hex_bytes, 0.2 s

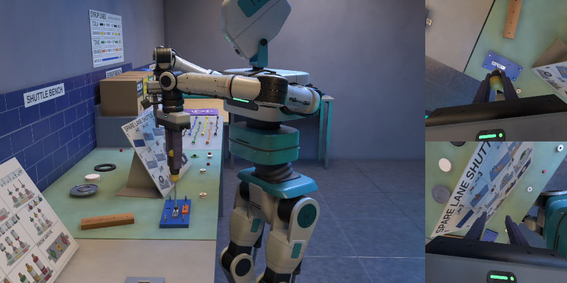R -182 316 1540, 0 100 -1, 96 0 28, 54. L -122 376 1218, 0 100 0, -57 0 82, 29. Base. Camera 565, 0 24 97, 100 1 0

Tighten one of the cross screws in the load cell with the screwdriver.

8008008008008008009347F27FE7FD8047F4287FFF800800800
